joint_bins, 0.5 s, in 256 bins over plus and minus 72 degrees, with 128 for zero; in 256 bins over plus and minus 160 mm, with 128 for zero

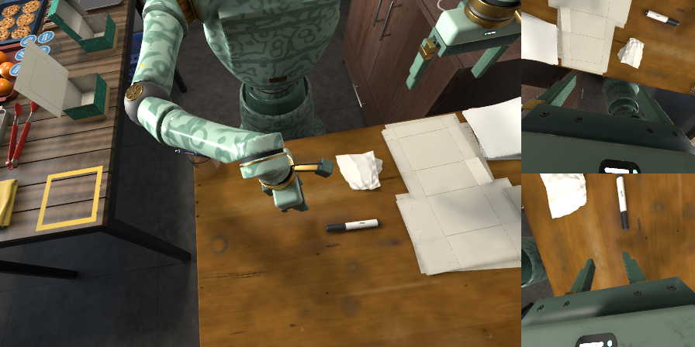R joints 103 16 -78 71 124 -102 -5, 624 -19 130, 2 31 -95, 100 2 3, 50. L joints 150 49 -110 99 162 -124 91, 502 270 298, 0 0 -100, 0 -100 0, 110. Torso joints 173. Camera 834 -72 713, -43 -4 -90, 13 99 -11

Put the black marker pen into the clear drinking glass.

110 110 145 89 120 155 91 116 128 128 128 128 128 128 128 255 128
